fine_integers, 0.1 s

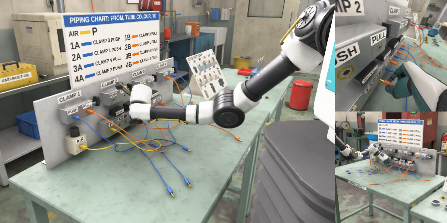R 511 -582 59, 41 -19 -89, -42 -91 0, 0, tips 16 36 125, 17 58 126, 7 45 63, -10 43 56, -22 42 51. Base. Camera 394 428 528, -3 -92 -38, -100 3 1
51059,-58182,5925,28952,-6323,6962,27,1638,3616,12459,1719,5766,12607,655,4520,6282,-1024,4298,5612,-2202,4168,5064,0,0,0

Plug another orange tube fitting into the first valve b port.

50984,-58171,5996,28951,-6331,6963,0,1793,4845,12059,1864,4405,12111,652,4526,6280,-1036,4322,5606,-2168,4167,5054,-6,3,-2
